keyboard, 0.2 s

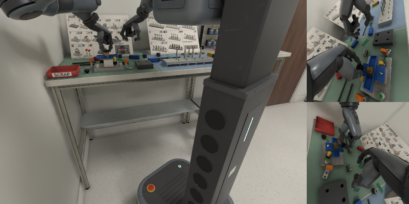R -119 117 916, -1 100 0, -92 -1 40, 21, tips 17 21 108, 26 72 109, 6 44 75, -13 40 67. L -254 153 868, 0 100 -1, -50 -1 -86, 7, tips 15 -32 123, 25 -66 125, 6 -44 65, -13 -42 58. Base. Camera 1104, 0 48 88, 100 -1 0

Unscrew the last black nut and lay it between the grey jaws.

R> x1 L> d1 r1 q8 x7 middle 0 -1 -1
